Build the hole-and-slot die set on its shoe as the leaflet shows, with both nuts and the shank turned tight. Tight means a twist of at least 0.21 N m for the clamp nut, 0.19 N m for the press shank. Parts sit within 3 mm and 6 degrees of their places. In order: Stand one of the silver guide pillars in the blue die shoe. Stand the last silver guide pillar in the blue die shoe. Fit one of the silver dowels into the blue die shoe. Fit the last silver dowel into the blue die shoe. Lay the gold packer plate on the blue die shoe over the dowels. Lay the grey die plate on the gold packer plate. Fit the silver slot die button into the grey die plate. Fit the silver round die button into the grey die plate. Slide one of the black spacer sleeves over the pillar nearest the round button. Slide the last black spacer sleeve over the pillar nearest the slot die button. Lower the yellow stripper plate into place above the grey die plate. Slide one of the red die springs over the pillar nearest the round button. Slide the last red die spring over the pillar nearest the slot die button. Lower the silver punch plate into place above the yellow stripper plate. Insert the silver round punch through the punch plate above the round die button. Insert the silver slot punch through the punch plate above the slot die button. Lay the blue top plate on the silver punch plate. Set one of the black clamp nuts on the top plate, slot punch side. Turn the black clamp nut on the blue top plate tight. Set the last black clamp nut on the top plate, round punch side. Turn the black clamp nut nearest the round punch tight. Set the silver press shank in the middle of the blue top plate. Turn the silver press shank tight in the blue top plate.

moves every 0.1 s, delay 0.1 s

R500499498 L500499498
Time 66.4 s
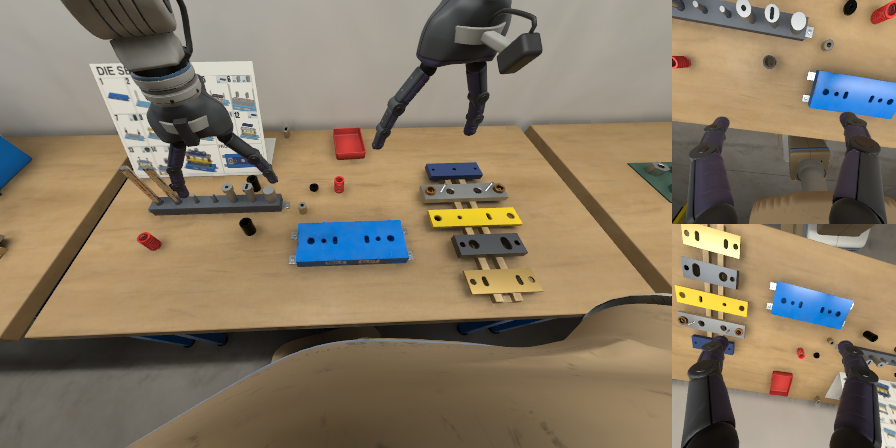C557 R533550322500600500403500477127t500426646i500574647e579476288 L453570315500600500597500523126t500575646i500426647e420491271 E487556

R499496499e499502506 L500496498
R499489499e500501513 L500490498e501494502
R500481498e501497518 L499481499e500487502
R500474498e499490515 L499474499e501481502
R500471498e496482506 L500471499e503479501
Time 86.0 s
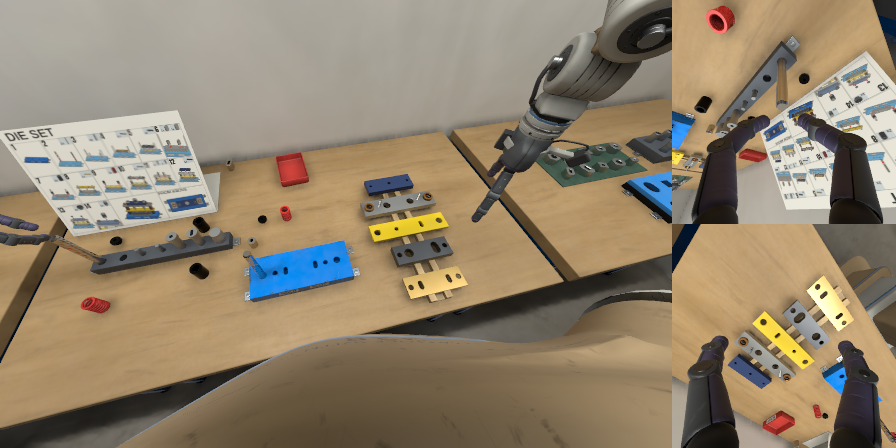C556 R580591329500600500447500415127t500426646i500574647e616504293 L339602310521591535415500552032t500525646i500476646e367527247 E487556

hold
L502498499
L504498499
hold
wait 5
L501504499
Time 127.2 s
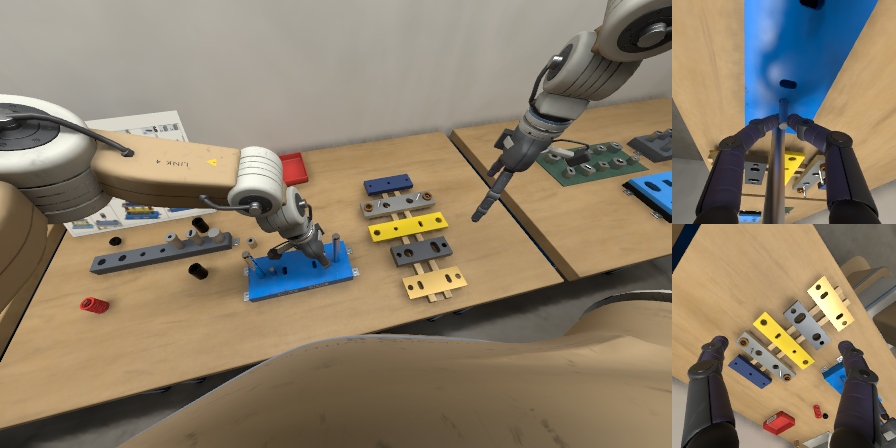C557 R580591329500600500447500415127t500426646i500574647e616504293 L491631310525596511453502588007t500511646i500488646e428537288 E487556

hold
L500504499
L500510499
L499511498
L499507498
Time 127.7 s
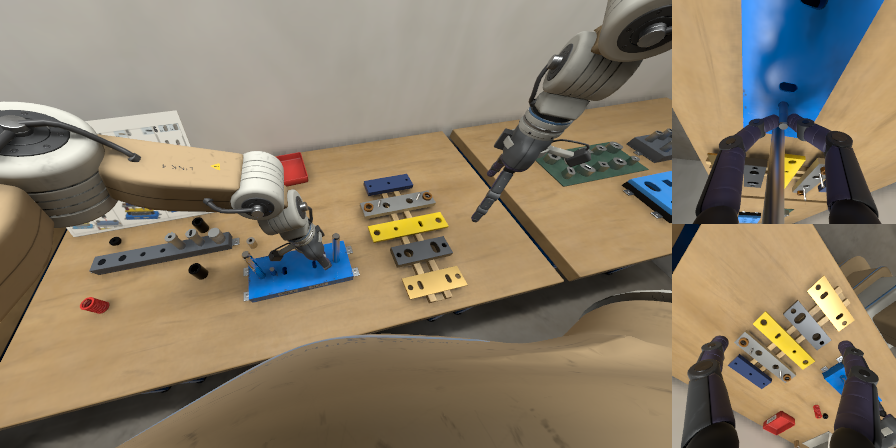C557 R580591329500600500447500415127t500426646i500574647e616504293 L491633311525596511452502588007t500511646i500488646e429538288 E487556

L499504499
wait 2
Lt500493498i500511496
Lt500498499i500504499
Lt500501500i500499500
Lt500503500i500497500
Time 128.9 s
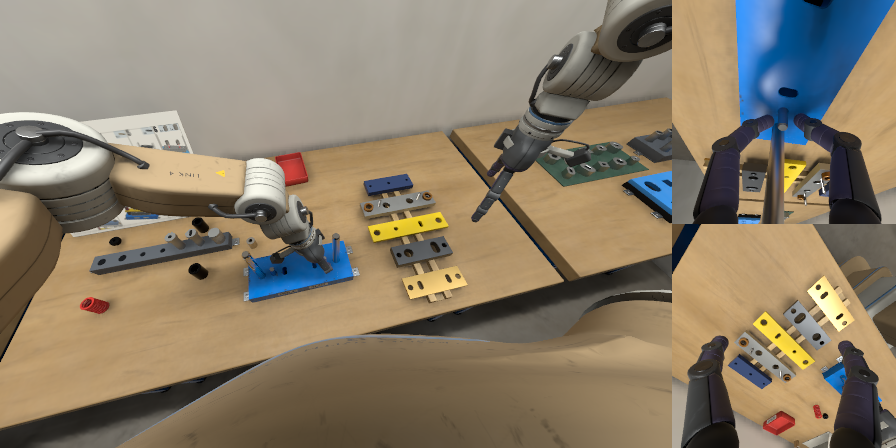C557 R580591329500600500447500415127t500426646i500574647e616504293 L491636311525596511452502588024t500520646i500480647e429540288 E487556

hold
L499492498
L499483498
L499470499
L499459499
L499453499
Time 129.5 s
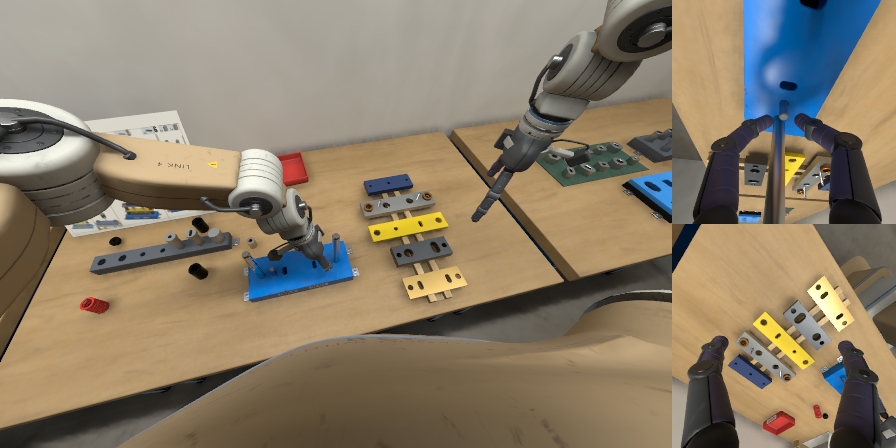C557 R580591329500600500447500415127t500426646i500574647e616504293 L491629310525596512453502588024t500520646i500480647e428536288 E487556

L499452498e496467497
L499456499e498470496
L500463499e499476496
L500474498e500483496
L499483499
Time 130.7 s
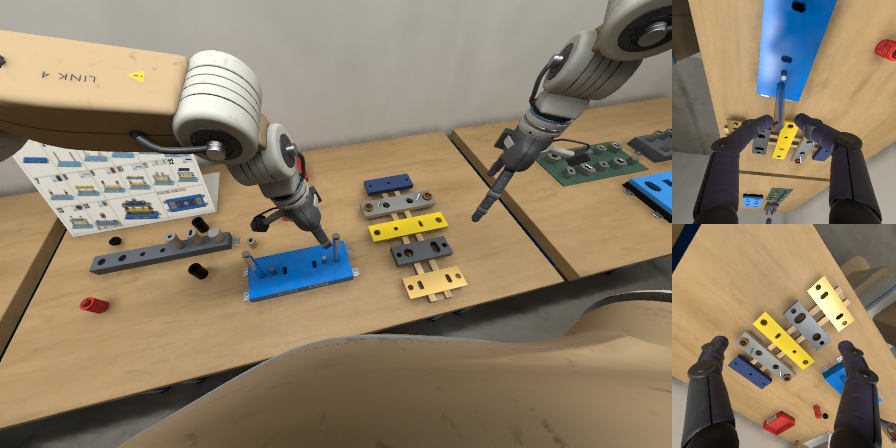C557 R580590329500600500447500415127t500426646i500574647e616504293 L491603311525596511452502588024t500520646i500480647e425517286 E487556

B482517518
B472527528
B466533533
B467533533
B472528528
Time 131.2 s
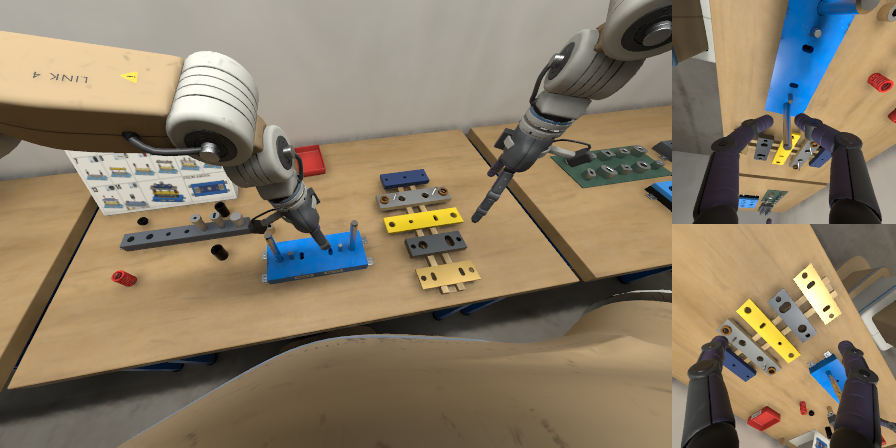C557 R579590328500600500447500415127t500426646i500574647e616504292 L491603310525596512453502588024t500520646i500480647e424517285 E487556

B483517518
hold
hold
hold
hold
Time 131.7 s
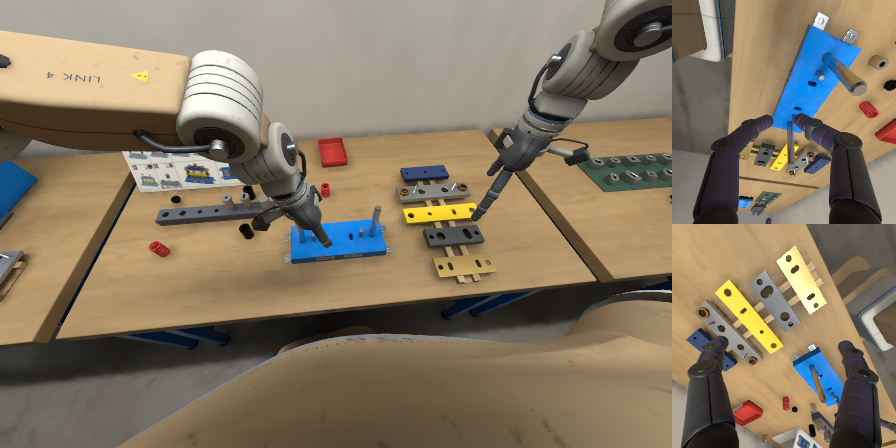C556 R580591330500600500447500415127t500426646i500574647e615504293 L492603311525596511452502588024t500520646i500480647e426518286 E487556

hold
hold
hold
hold
R501506495500496499500t500512500i500488500 L491498496500499500500
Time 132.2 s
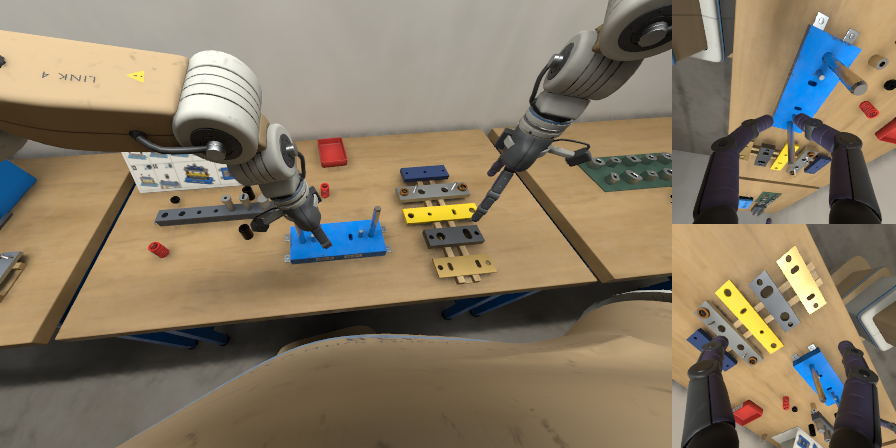C556 R580590329500600500447500415127t500426646i500574647e616504293 L491603311525596511452502588024t500520646i500480647e425517286 E487556

R502515490500492499500 L480496493499497501500
R504528483500486498500t500510499i500490499e508521504 L464494489498495502500
R506539478500481497500t500507499i500490499e512531505 L452492487498494503500
R508545475499477497500t500506500i500489500e511534505 L446492486498493503500
R508546474499476497500t500506500i500488500e509533504 L444492485497492503500
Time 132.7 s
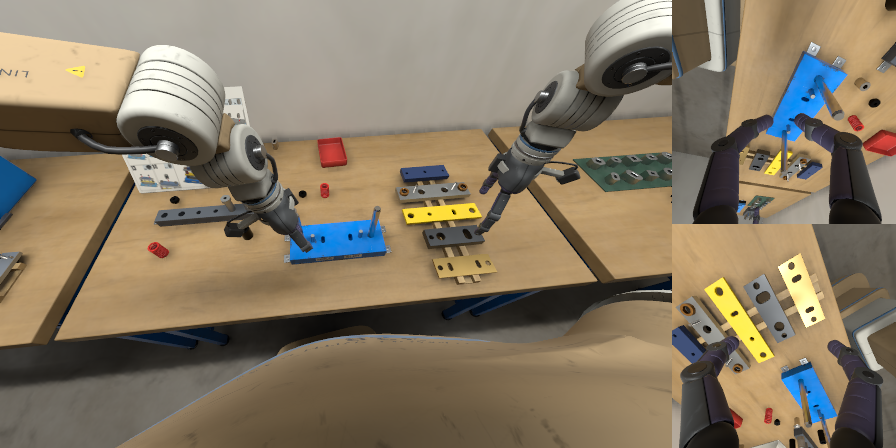C557 R582602324503600500464501407103t500440646i500559647e619512294 L478601307522597511447502585024t500520646i500480647e414515283 E487556

R508547474500477497500t500506500i500488500e508535503 L443492484496492504500
R507546475500478497500t500507500i500490500e506536503 L445492484496492504500
R507542478500481498500t500508500i500495500e504533501 L445492485497492504500
R505537483500485498500t500508500i500496500e503527501 L444492485497492504500
R503526490501492499500t500508500i500498500e501519502 L443492484497493504500
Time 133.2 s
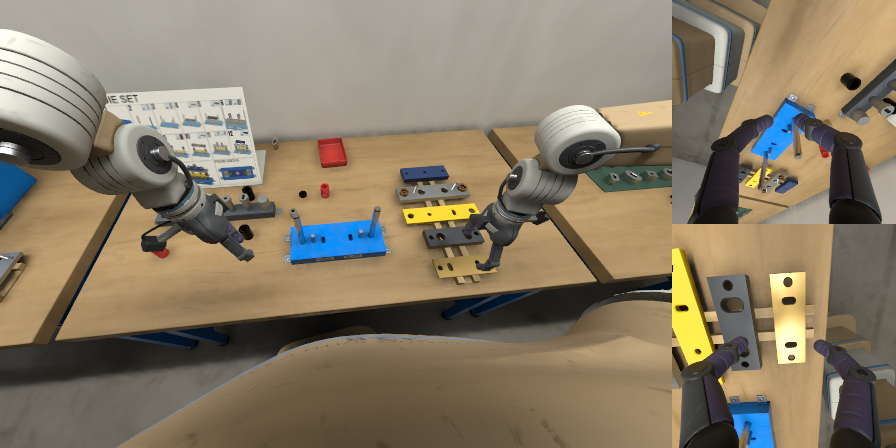C556 R586627312508600500503499400076t500451646i500543647e623530295 L450598300515598509435503576024t500520646i500480647e393512273 E487556

R500516496501497500500t500504500i500486499e500512501 L448492485497493503500
R500508498t500499500i500499500 L466495490497495502500
Rt500501500 L487498495
hold
Ri500503500
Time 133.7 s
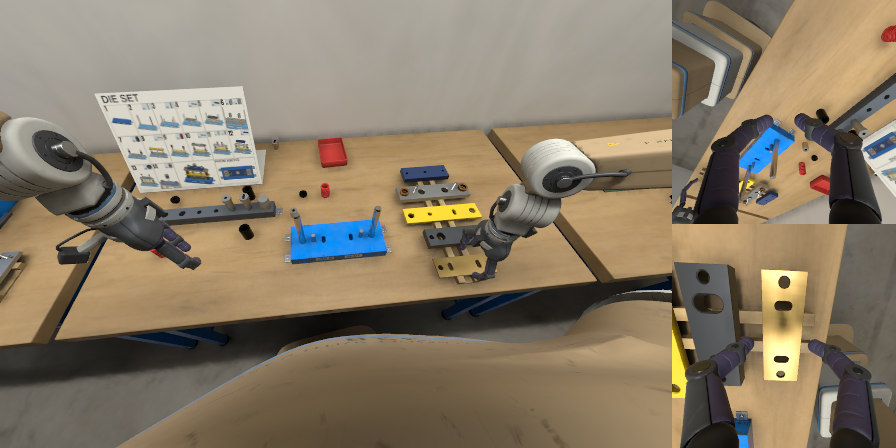C556 R588635310509600501511500401065t500456646i500538647e623535296 L430595294511599506428503570024t500520646i500480647e380511261 E487556

hold
R499498499
R498498499
R497497499
hold
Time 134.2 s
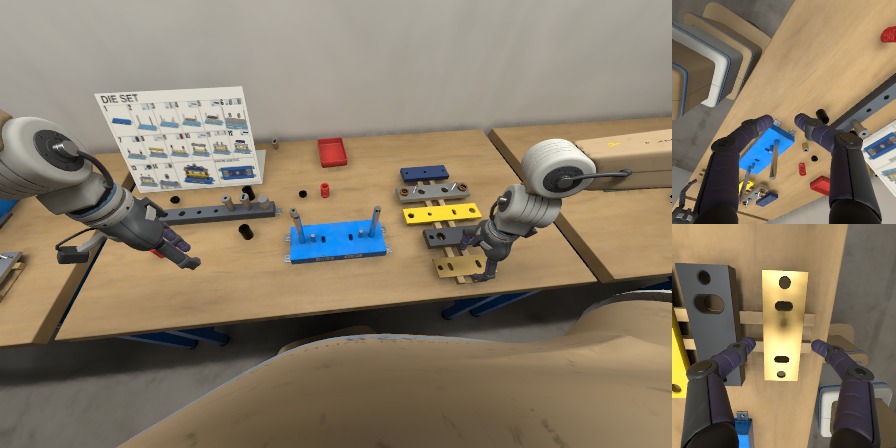C556 R587635310508600501511500401066t500458646i500541646e623535296 L430595294510599506428503570024t500520646i500480647e380511261 E487556

hold
hold
L477496494499497502500
L459494489499494503500e482492473
L467495489e487490477
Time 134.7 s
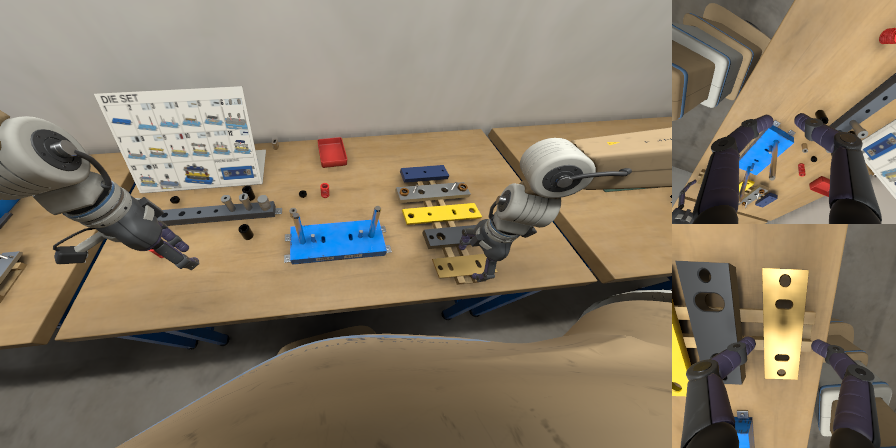C557 R587635309508600501511500401066t500458646i500541646e623535296 L427595294509599506427503569024t500520646i500480647e378511259 E487556

L486497494
L498499499499500500500
hold
hold
L500498498
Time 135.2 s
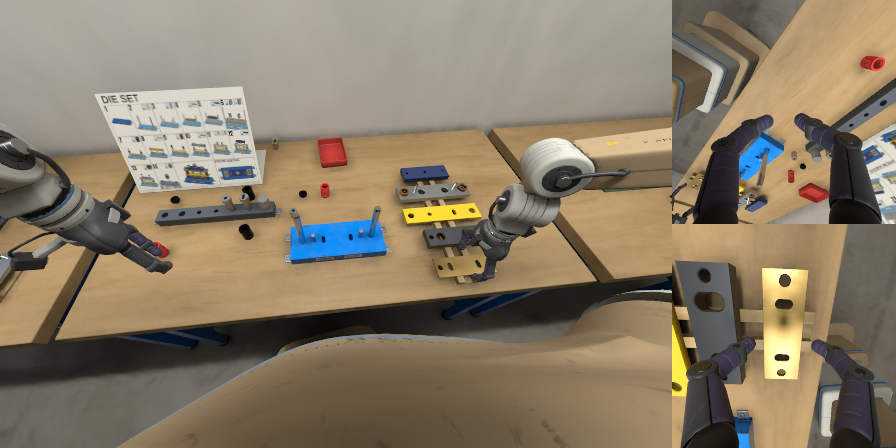C556 R587635310509600501511500401066t500458646i500541646e623535296 L419594292508600505425503566024t500520646i500480647e375508253 E487556

hold
hold
R500499499
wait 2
R500499498
hold
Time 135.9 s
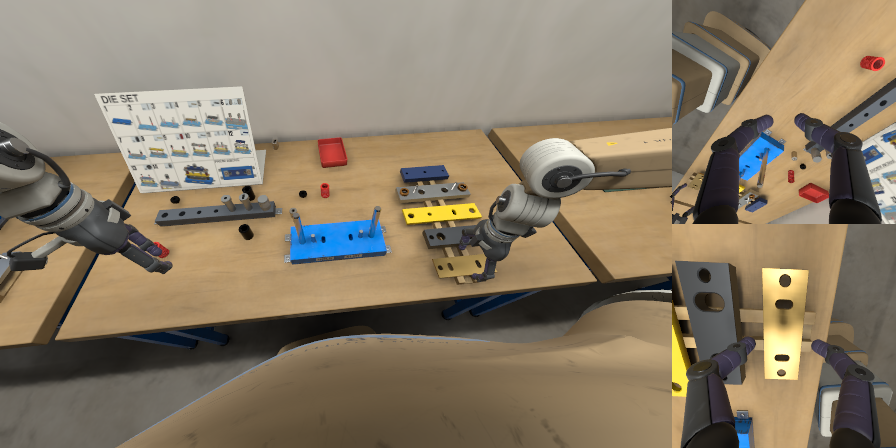C556 R587635310509600501511500401066t500458646i500541646e623535296 L419594291508600505425503566024t500520646i500480647e375508253 E487556

R501501499 L488498496500498501500
R502505500 L466495491499495502500e490497480
R502510500e498510502 L450493486498493503500e485495470
R501515500e498513502 L444491484497492503500e484499468
R501514500500500500500 L447492485497493504500e487503474
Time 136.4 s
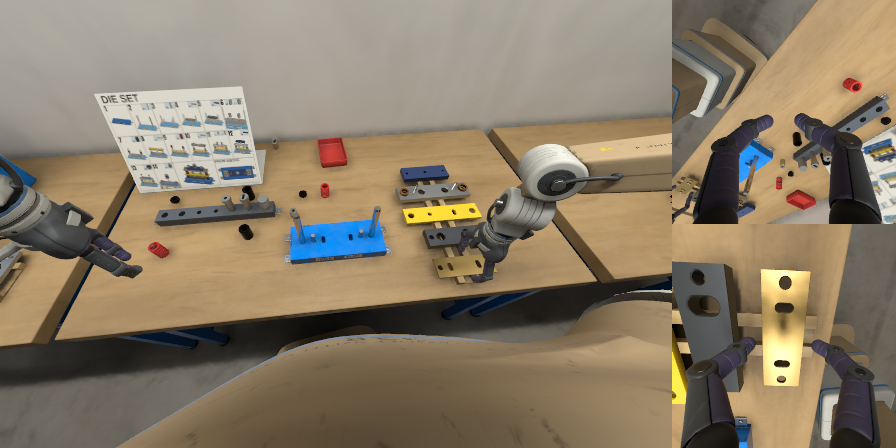C556 R588639310509600501511500401066t500458646i500541646e623537296 L405592288505600504420502560024t500520646i500480647e371507245 E487556

R501511500 L452493487497493504500e492500479
R500506500 L465494490498495503500e497496486
L482496494e500496494
hold
L500499499
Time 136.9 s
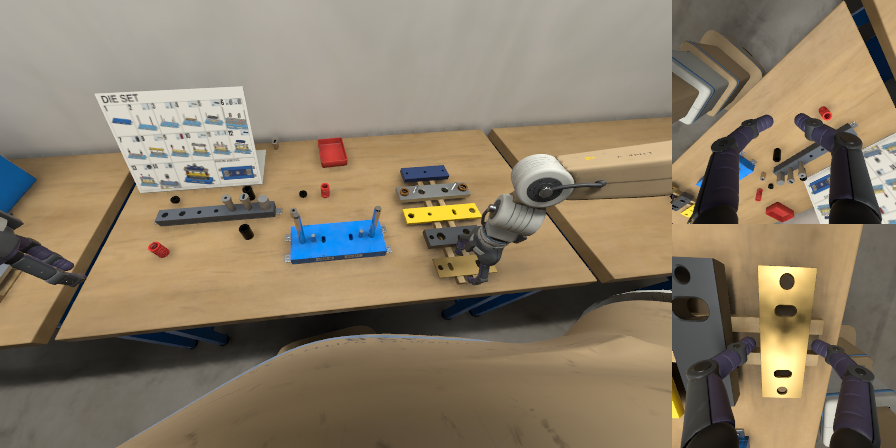C556 R588643310509600501511500401066t500458646i500541646e622540297 L387590283501600500415501553024t500520646i500480647e367507235 E487556

hold
R500499499
hold
R501500499
hold
hold
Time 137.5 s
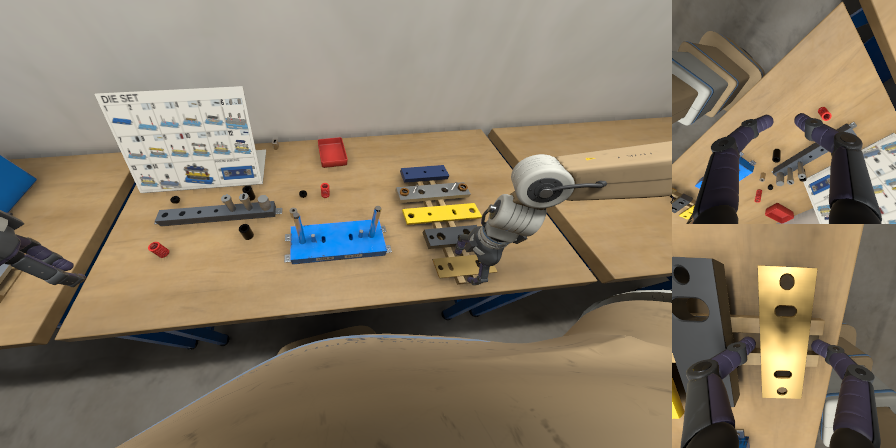C556 R588643310509600501511500401066t500458646i500541646e622540297 L387590283501600500415500553024t500520646i500480647e367507235 E487556

hold
Rt500505500i500495500 L496500498500499500500
L493501497500499501500
Rt500505500i500495500 L494501497
Rt500505500i500495500
Rt500505500i500495500
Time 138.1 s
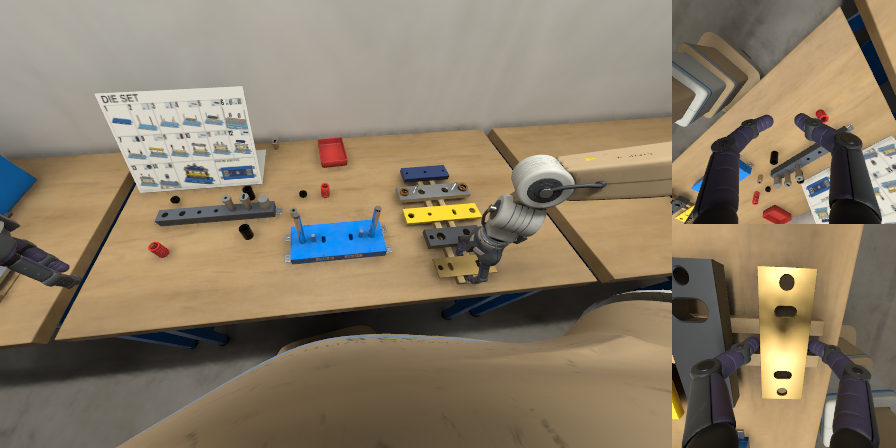C556 R588643310509600501511500401056t500464646i500536647e622540296 L385590283500600500415500552024t500520646i500480647e367508234 E487556

Rt500501500i500499500
Rt500508498i500487497
Rt500518496i500473493
Rt500525492i500464487
R500497499i500465488
R500491499t500526492i500464487
R499481499
R496467500
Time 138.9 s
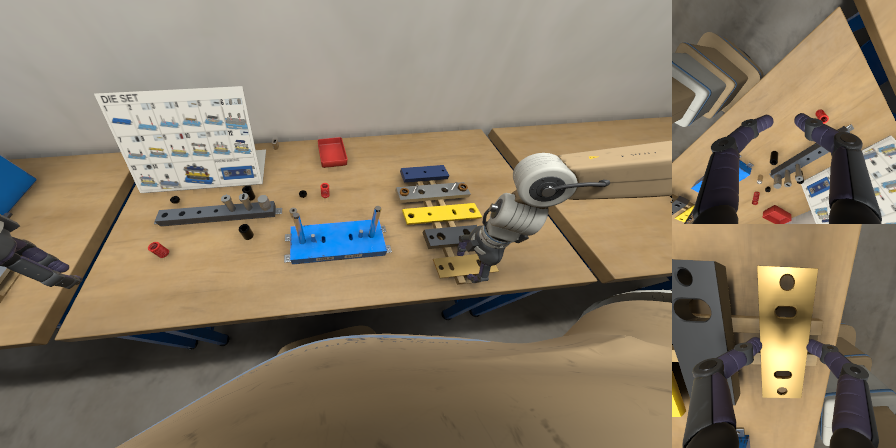C556 R588640310509600501511500401050t500467646i500533646e623539296 L385590283500600500415500552024t500520646i500480647e366508234 E487556

R491454501
R483449503
R474452505e482471518
R464458507e469463527
R457464509e457462531
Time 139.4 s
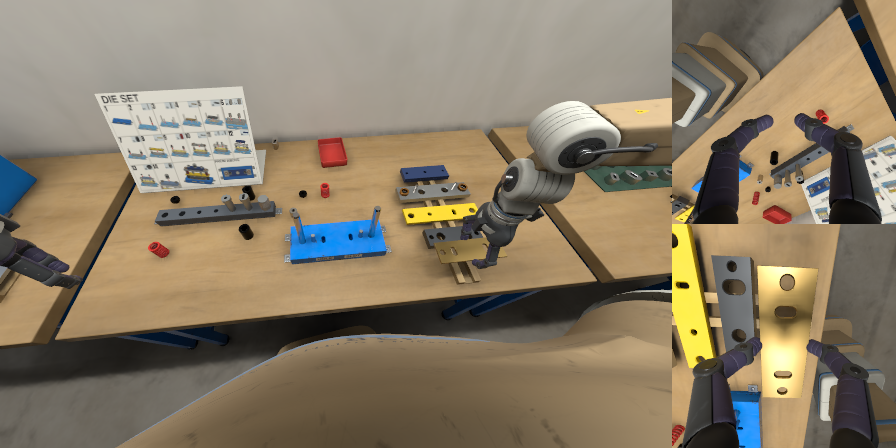C556 R580620312508600501511501401050t500467646i500533646e621531298 L385590283500600500415500552024t500520646i500480647e366508234 E487556

R453472509e454469529
R449476510e449470526
R449479509e447472520
R450479510e449477515
R450480510
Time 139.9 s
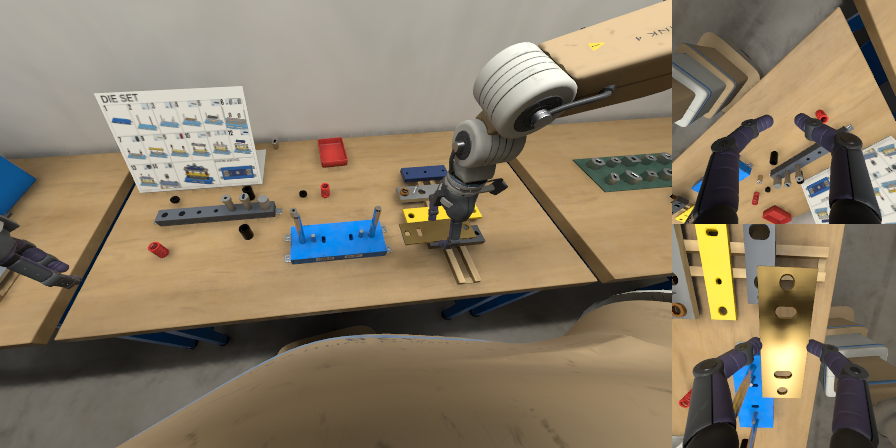C556 R555607317509600501511500401050t500467646i500533646e598513311 L385590282500600500415500552024t500520646i500480647e367508234 E487556

R450480510
R450480510
R450479510e450482499
R450479510e450482495
R450480510e450488493
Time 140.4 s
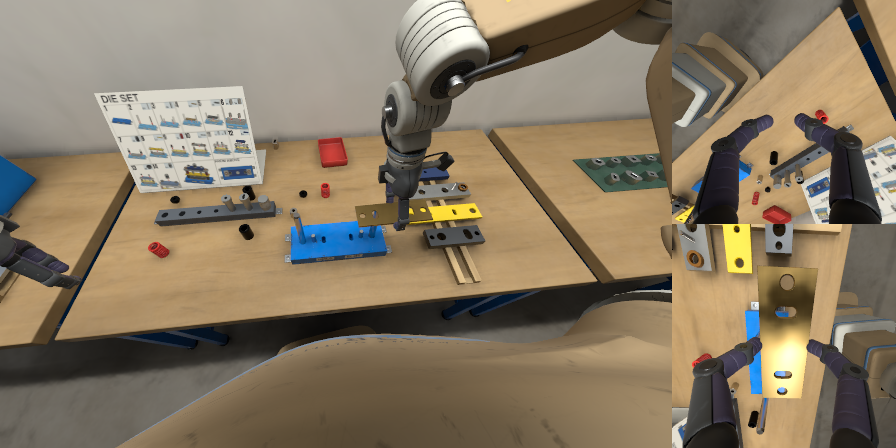C557 R529598323509600501511499401050t500467646i500533646e573505314 L385590282500600500415500552024t500520646i500480647e367508234 E487556

R449486510e450498494
R452495510e449504493
R458510509
R468524507
R482535504
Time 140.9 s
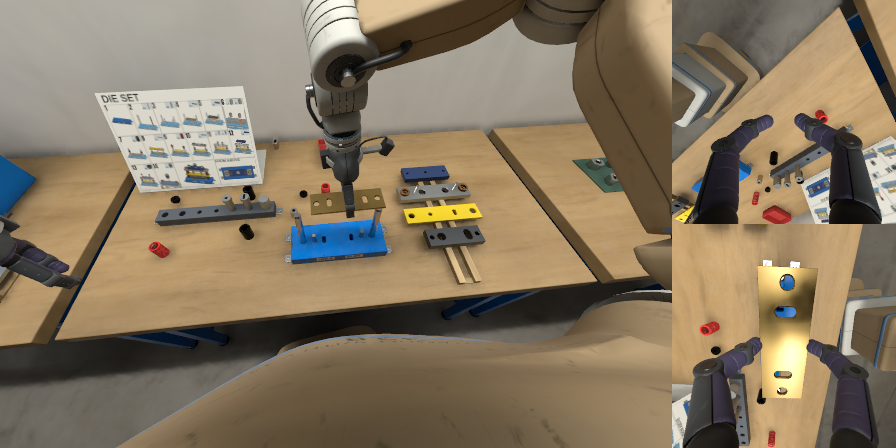C556 R504597328509600500511499401050t500467646i500533646e548504311 L385590282500600500415500552024t500520646i500480647e367508234 E487556

R492540502
R499543500
R501543499
R502540499
R502537499
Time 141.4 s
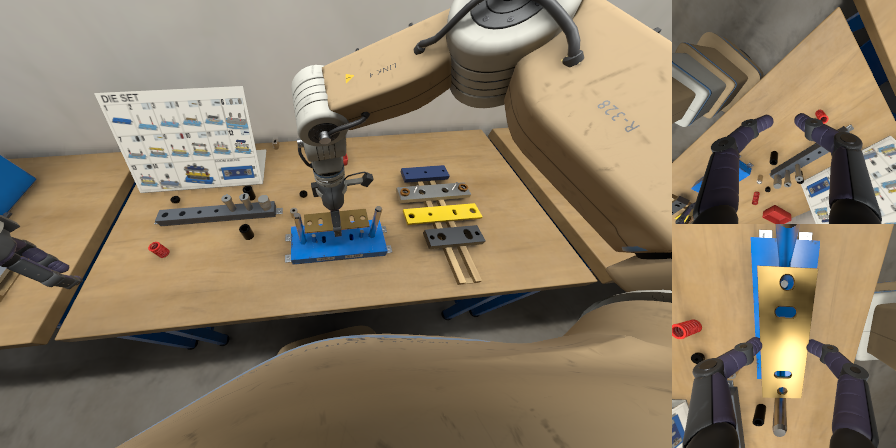C557 R500618329509600500511499401050t500467646i500533646e539519313 L385590282500600500415500552024t500520646i500480647e367508234 E487556

R502527499
R503517499
R502506499
hold
hold
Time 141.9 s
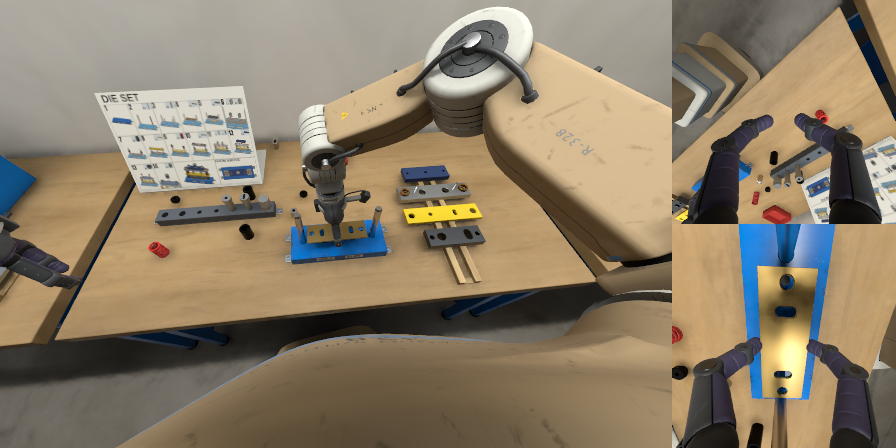C557 R500630329509600501511500401050t500467646i500533646e538529314 L385590282500600500415500552024t500520646i500480647e367508234 E487556

hold
R501498499
L503498499
hold
hold
L502499499
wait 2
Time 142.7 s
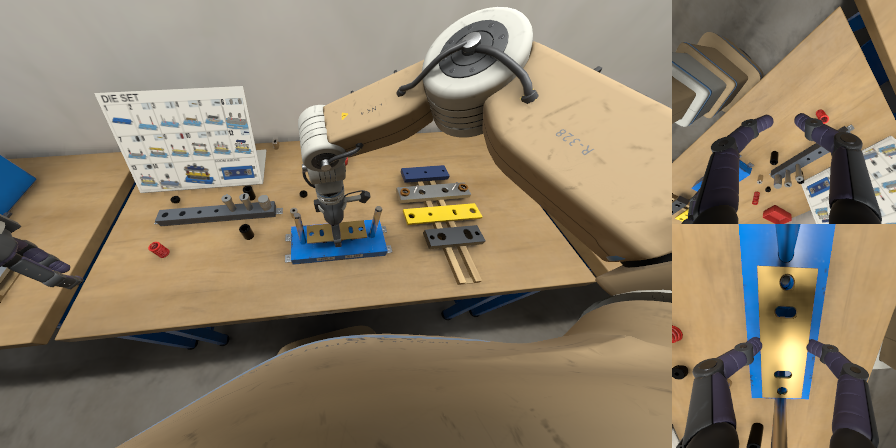C556 R500630329509600501511500401050t500467646i500533646e538529314 L386590282500600500415500552024t500520646i500480647e367508234 E487556

hold
hold
hold
hold
hold
R503497499
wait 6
R503501500500500501500
R504505501500500502500
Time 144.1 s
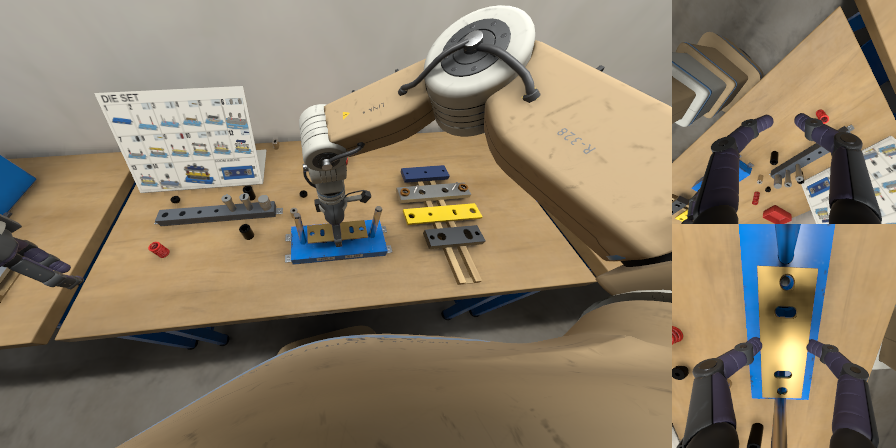C556 R501630329509600501511500401050t500467646i500533646e538529314 L386590282500600500415500552024t500520646i500480647e367508234 E487556

R504506501
R503505500
R501504499
R501503499
R501501499
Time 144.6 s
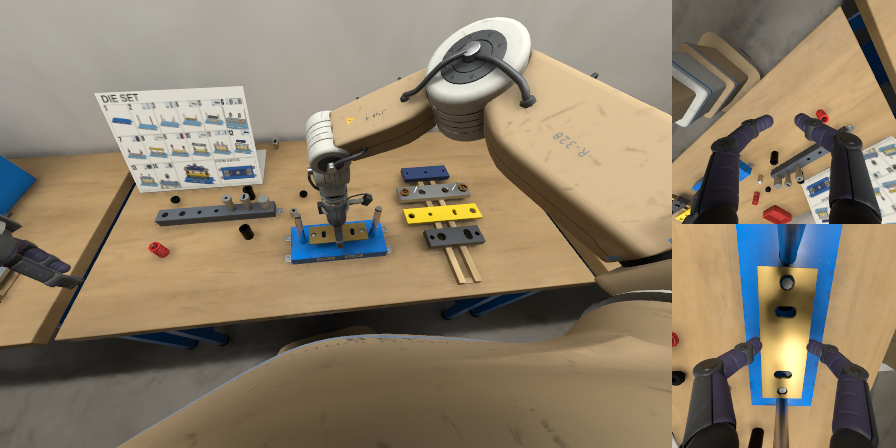C557 R501633329507600501511500401050t500467646i500533646e539532315 L386590282500600500415500552024t500520646i500480647e367508234 E487556

hold
hold
hold
R501502499
R501506499
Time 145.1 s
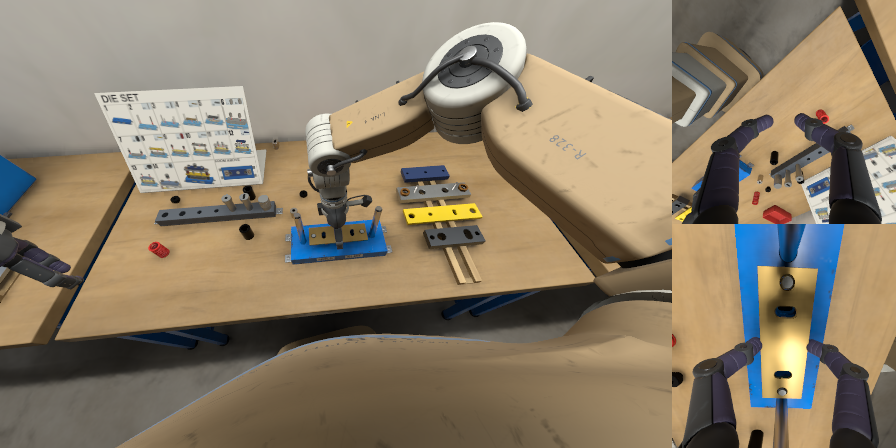C557 R501634329507600501511500401050t500467646i500533646e539532315 L386590282500600500415500552024t500520646i500480647e367508234 E487556

R502507499
R502505499
Re499508501
hold
hold
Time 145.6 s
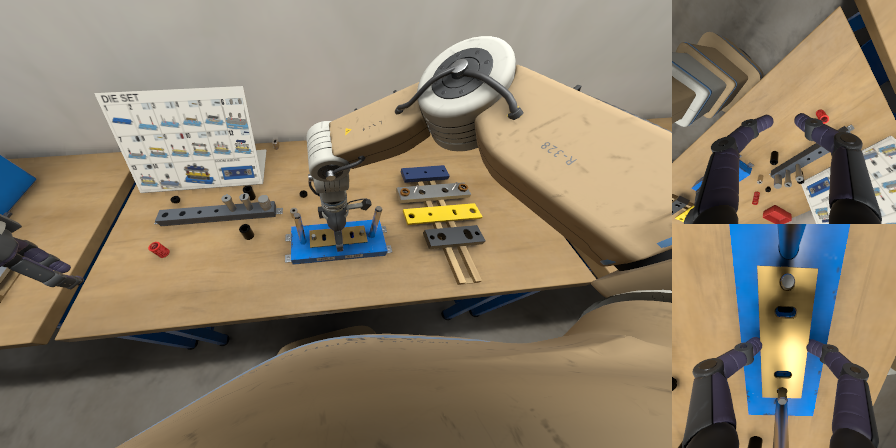C556 R501637330507600501511500401050t500467646i500533646e539535315 L386590282500600500415500552024t500520646i500480647e367508234 E487556

hold
R501500499t500513497i500481495
Rt500501500i500499500
Rt500498500i500502500
Rt500496500i500504500
Rt500492500i500508500
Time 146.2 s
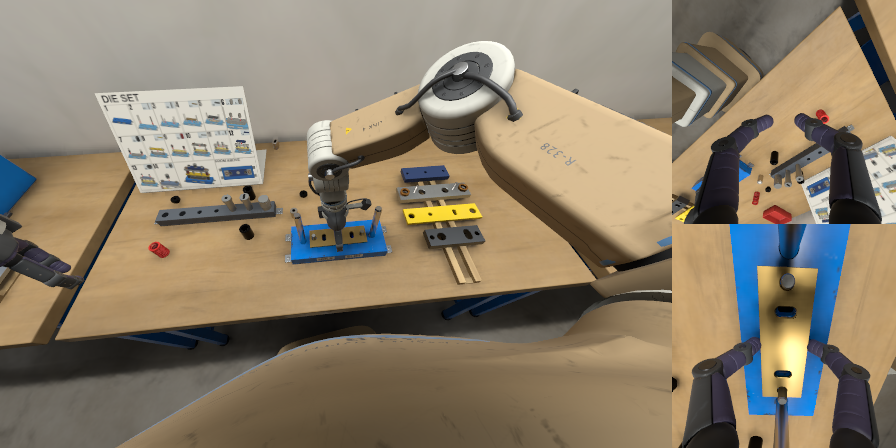C556 R501637330507600501511500401053t500465646i500535646e539536315 L386591282500600500415500552024t500520646i500480647e367508234 E487556

Rt500491500i500509501
Rt500492500i500509501
Rt500497500i500508501
Rt500501501i500507501
Rt500502500
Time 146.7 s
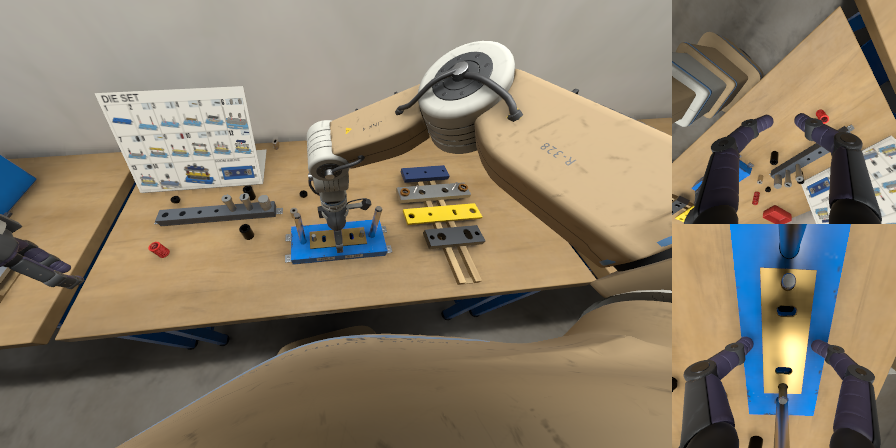C556 R501637330507600501511500401070t500455646i500541646e539536315 L386591282500600500415500552024t500520646i500480647e367508234 E487556

Ri500505500
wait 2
R502492498t500503500i500497500
R502482498t500508500i500487500
R501465499t500514498i500477497
R501453499t500498500i500501500
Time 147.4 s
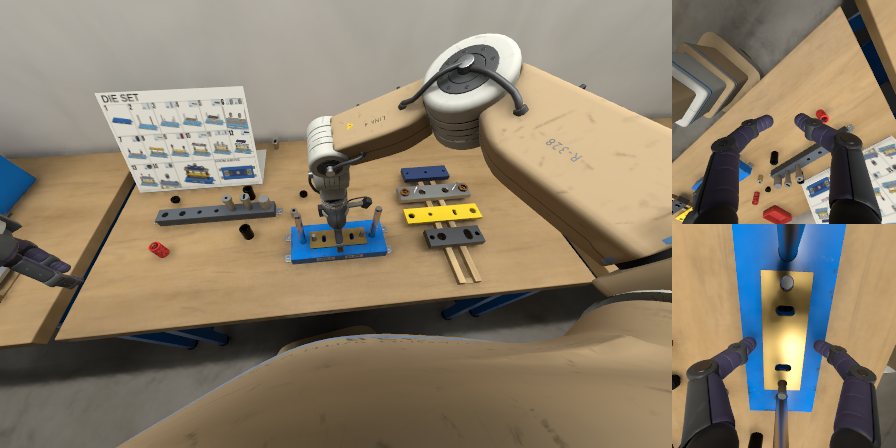C556 R501634329507600501511500401064t500461646i500541646e540533315 L386591282500600500415500552024t500520646i500480647e367508234 E487556

R502445499i500508501
R503444499
R509446499
R517448499
R532464499e529473499
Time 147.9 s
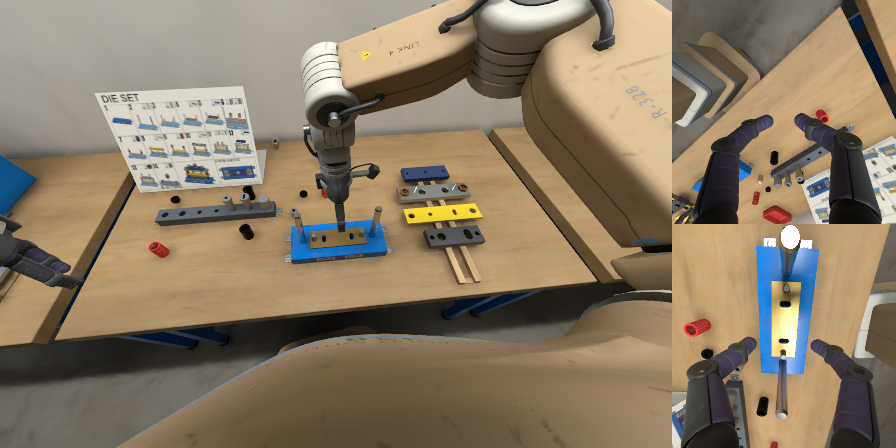C556 R502608330507600502511501401065t500459646i500540647e546516314 L386591282500600500415500552024t500520646i500480647e367508234 E487556

R546480500e540482502
R553500500e544496505 L502498499
R554512500499500499500e543506506
R553519500e541510505
R552521500e541511502
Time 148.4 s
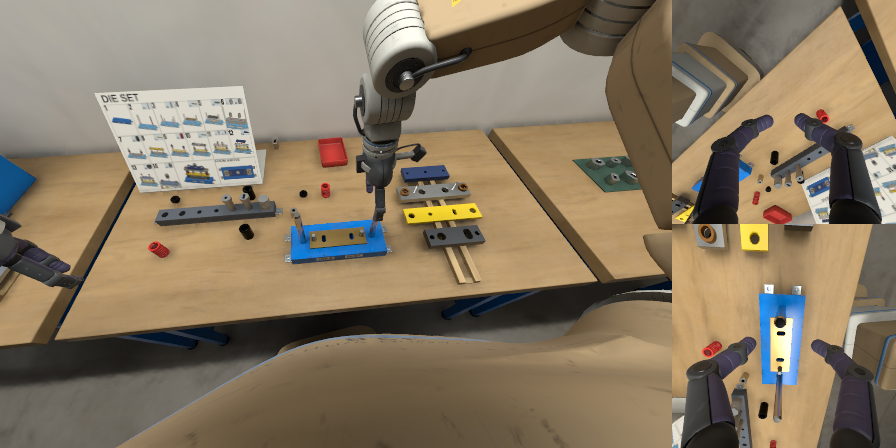C556 R524601330507600501511500401065t500459646i500541647e566509316 L386590282500600500415500552024t500520646i500480647e367508234 E487556

R551521499
R551520499500500499500
R553520500
R553521500
R552521500
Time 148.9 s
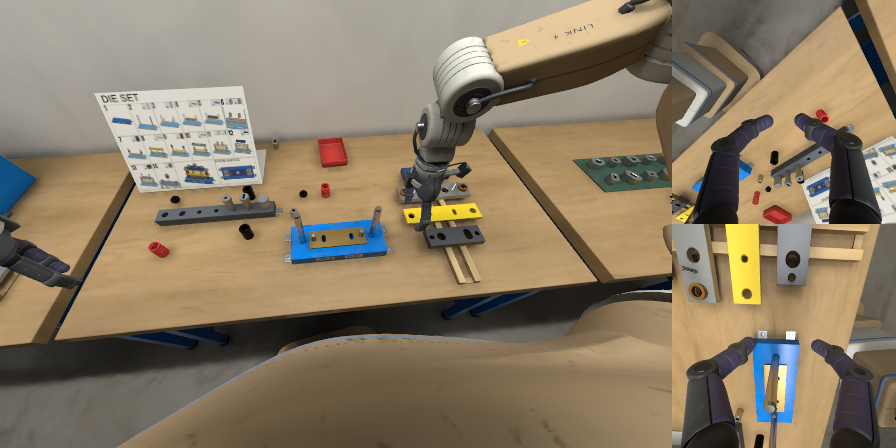C556 R550612331508600501511500401066t500459646i500541647e588515315 L386590282500600500415500552024t500520646i500480647e367508234 E487556

R551520500e539520487
R550520500e537521485
R550520500e534523483
R544521499501500499500e528522484
R535522499e519521488
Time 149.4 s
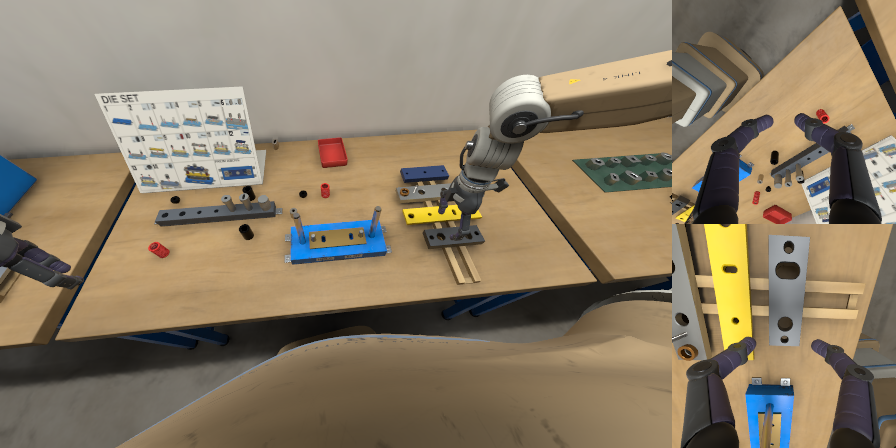C556 R576624331508600500511499401066t500459646i500541647e609525307 L386590282500600500415500552024t500520646i500480647e367508234 E487556

R520518499e507518495
R507513499e502513499
R500507499
hold
hold
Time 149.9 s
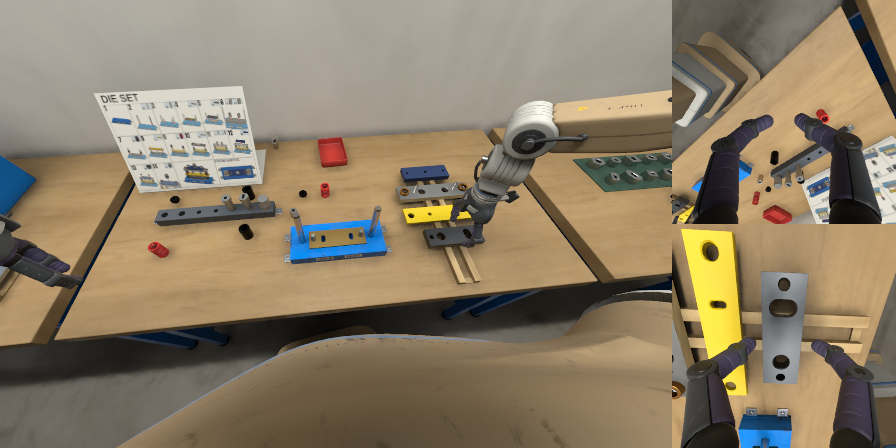C556 R586632331509600501511500401066t500459646i500541647e615532304 L385590282500600500415500552024t500520646i500480647e367508234 E487556

R500498499
hold
hold
R499499499
hold
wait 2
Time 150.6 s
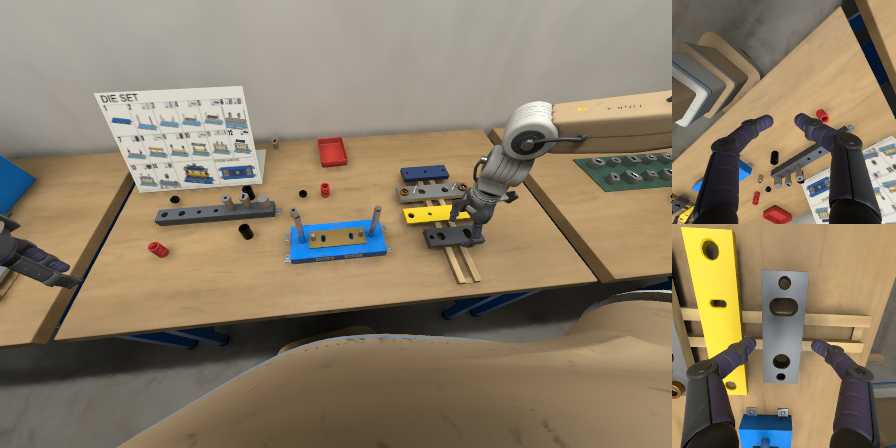C556 R585632331509600501511500401066t500459646i500541647e615532304 L386590282500600500415500552024t500520646i500480647e367508234 E487556

hold
R500498500
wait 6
R500505499
R501511499500501499500
R501515499
